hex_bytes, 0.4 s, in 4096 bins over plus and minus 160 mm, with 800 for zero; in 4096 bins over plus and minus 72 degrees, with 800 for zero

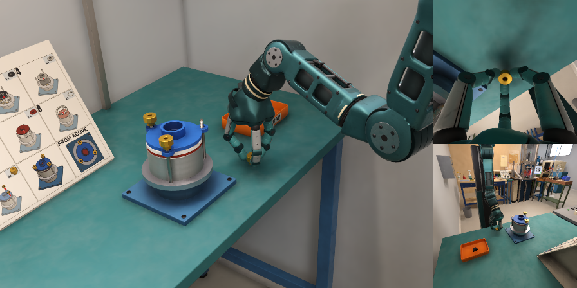R 42 601 965, 0 100 0, 93 0 -37, 20, tips 0 -18 151, 17 10 152, -15 9 151. Base. Camera 1494, -3 51 86, 100 6 0

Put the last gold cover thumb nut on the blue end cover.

75D72D3E97FE802603F7380083C7D37BC7D87BE8407E37CD800800800
